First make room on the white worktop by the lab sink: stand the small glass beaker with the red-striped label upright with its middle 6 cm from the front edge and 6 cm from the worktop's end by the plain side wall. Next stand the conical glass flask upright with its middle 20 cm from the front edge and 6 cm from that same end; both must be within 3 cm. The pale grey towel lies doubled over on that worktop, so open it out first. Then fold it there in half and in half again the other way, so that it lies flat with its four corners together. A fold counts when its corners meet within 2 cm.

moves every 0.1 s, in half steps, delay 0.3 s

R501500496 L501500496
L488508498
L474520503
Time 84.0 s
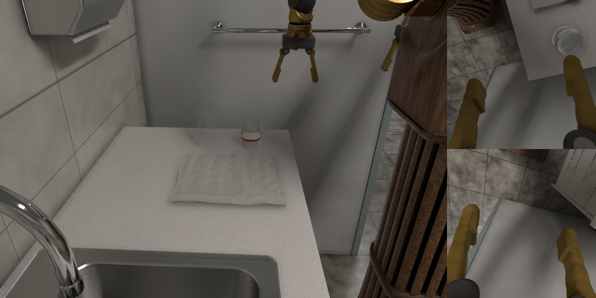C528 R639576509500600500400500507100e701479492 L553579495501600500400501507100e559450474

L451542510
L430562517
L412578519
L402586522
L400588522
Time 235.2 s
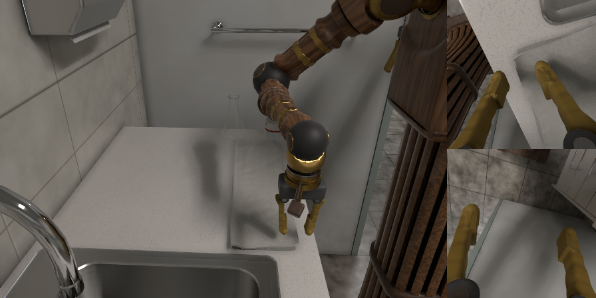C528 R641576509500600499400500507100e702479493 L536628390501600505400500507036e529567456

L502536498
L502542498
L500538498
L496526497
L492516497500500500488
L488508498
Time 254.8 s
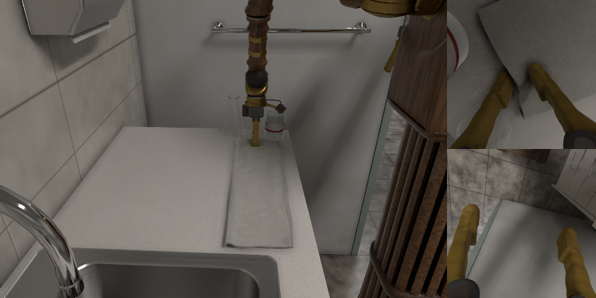C528 R641576509500600499400500507100e702479493 L526636506500598482492482402020e528509489

L499504490508500501500
L499502492508500501500
L499492488510500499500
L498482482514500498500
L497472478516500498500
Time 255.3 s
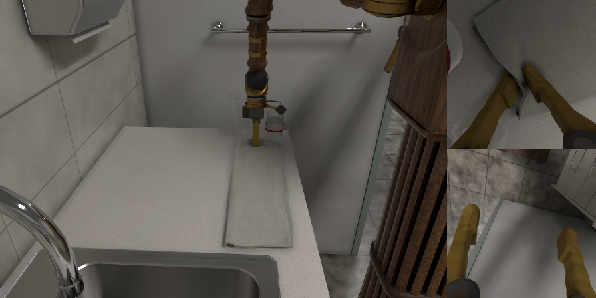C528 R641576509500600500400500507100e702479493 L526636504500599484493484402006e528508489

L499464478518500500490
L499452474520500500500
L498446470520500500500
L498446468520500500500
L499454472516500500500
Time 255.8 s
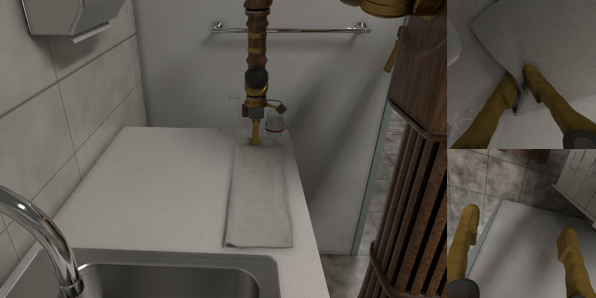C528 R641576509500600499400500507100e702479493 L526633502501600493493494400005e527503487

L500470480512500499500
L501484488
L501494492502500500500
hold
hold
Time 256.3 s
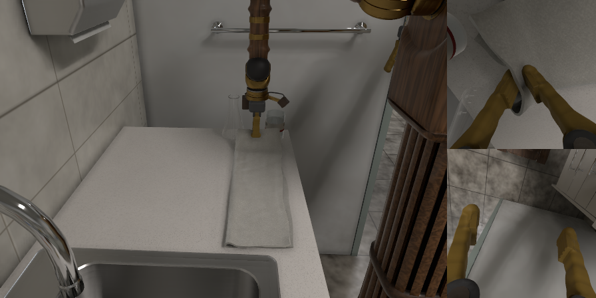C528 R641576509500600499400500507100e702479493 L525623497502600506493507400005e529492486

hold
hold
hold
hold
hold
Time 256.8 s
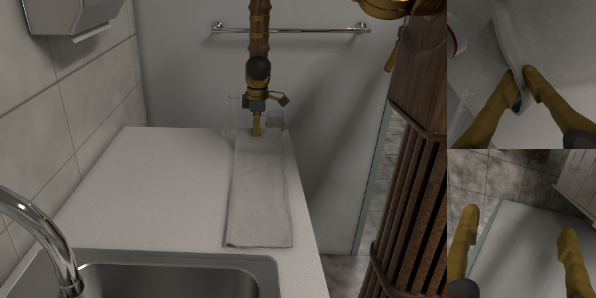C528 R641576509500600499400500507100e702479493 L525622497502600507493507401005e529492486

hold
hold
hold
hold
hold
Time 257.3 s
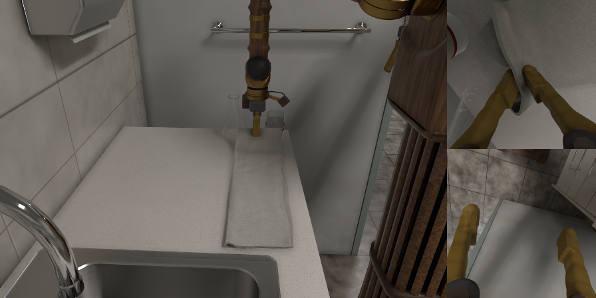C528 R641576509500600499400500507100e702479493 L525622497502600507493507401005e529492486

hold
hold
hold
hold
hold
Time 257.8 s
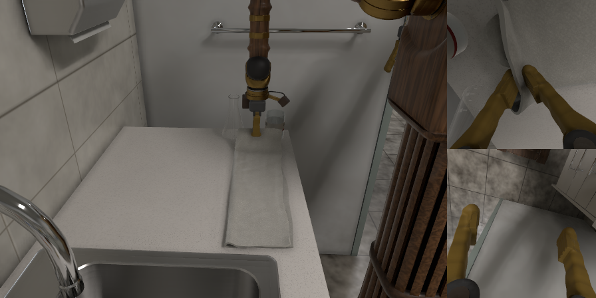C528 R641576509500600499400500507100e702479493 L525622497502600507493507401004e529492486

hold
hold
hold
hold
hold
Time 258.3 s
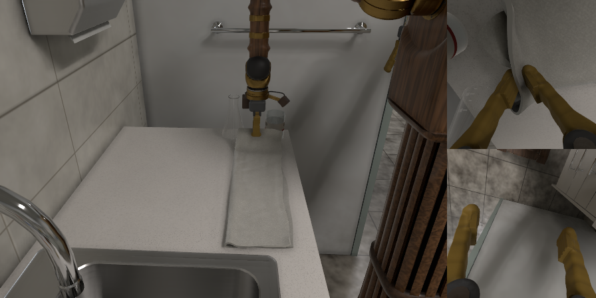C528 R641576509500600499400500507100e702479493 L525622497502600507493507401004e529492486

hold
hold
hold
hold
hold
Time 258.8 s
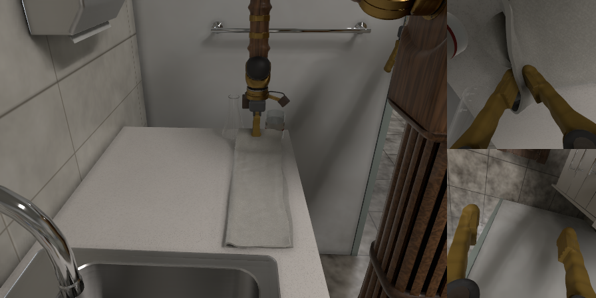C528 R641576509500600499400500507100e702479493 L525622497502600507493507401004e529492486

hold
hold
hold
hold
hold
hold
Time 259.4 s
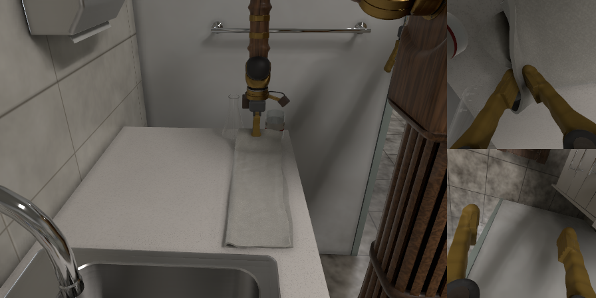C528 R641576509500600499400500507100e702479493 L525622497502600507493507401004e529492486

hold
hold
hold
hold
hold
hold
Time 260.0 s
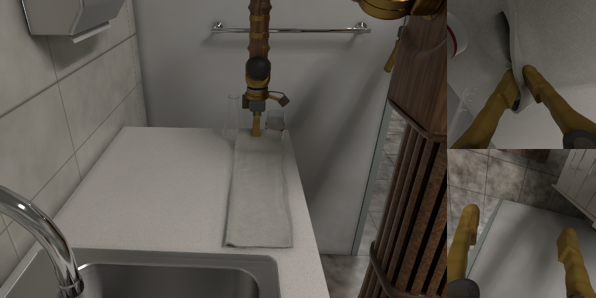C528 R641576509500600499400500507100e702479493 L525622497502600507493507401004e529492486

hold
hold
hold
hold
hold
hold
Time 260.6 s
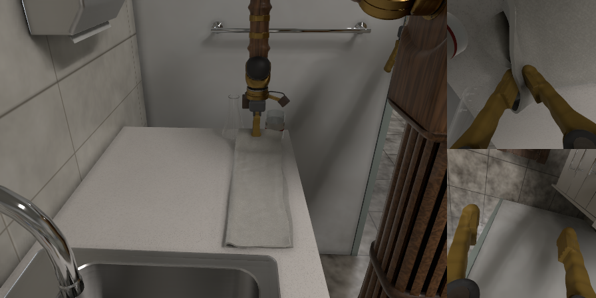C528 R641576509500600499400500507100e702479493 L525622497502600507493507401004e529492486

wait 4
L500482482502500500500
L498464466506500497500
L495444444508502497500e493454475
L493432430510502497500
L489426415511502495500
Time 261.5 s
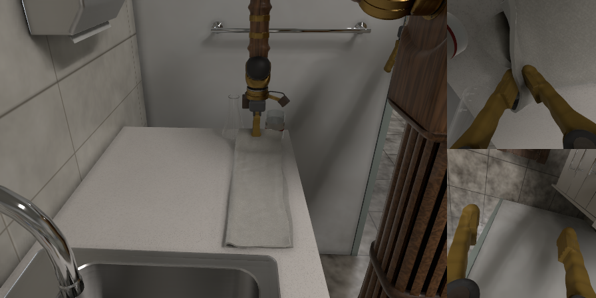C528 R641576509500600499400500507100e702479493 L525622496502600507493508401004e529491486

L488428405513500492500
L487436393515502490500e452448403
L487444383517502490500e453458399
L487456377517502490500e461472410
L488466372517502490500
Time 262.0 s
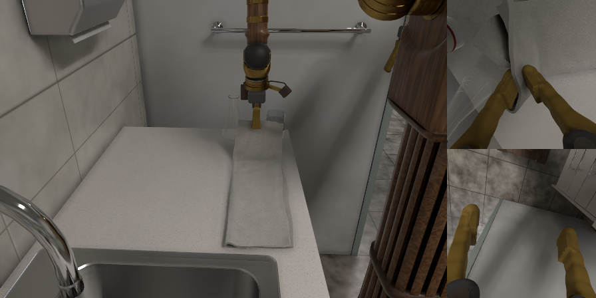C528 R641576509500600499400500507100e702479493 L524609483505599514493515401004e525479475

L486480369515502494500
L485492367514500496500
L485504367514500498500
L486512369514500500500
L486522375514500502500
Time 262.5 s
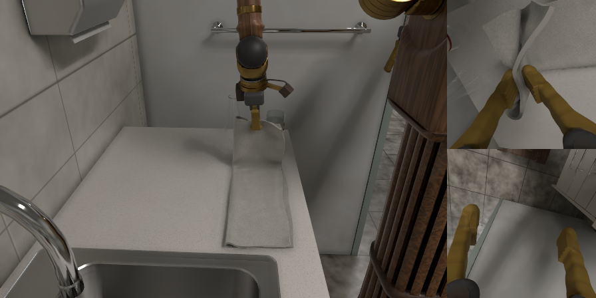C528 R641576509500600499400500507100e702479493 L521600460512596526493527404004e516473457

L485530379513498506500
L486540385511496509500
L486546389511496511500
L489550399509496509500
L491552408507496507500
